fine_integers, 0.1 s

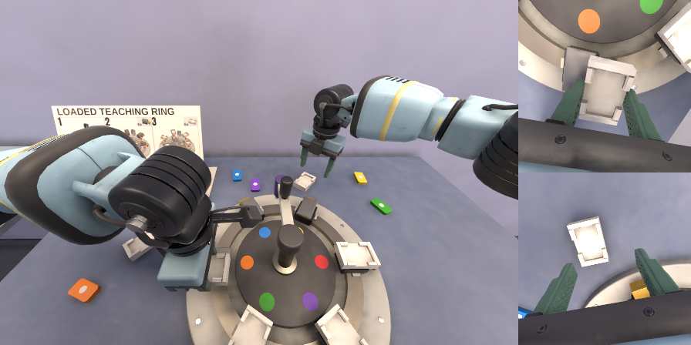R 642 -178 92, -1 0 -100, -66 -75 0, 72. L 337 94 109, 0 0 -100, -100 -1 0, 47. Base. Head 0 41. Camera 216 0 448, 75 0 -66, 0 -100 0
64216,-17841,9189,-29390,11040,111,7215,33717,9408,10919,22334,-22075,-11,4715,0,0,0,8,7225

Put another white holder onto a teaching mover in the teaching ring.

64079,-17832,9275,-29388,11036,97,7215,33583,9406,10972,22342,-22085,7,3817,3219,-92,0,30,7224
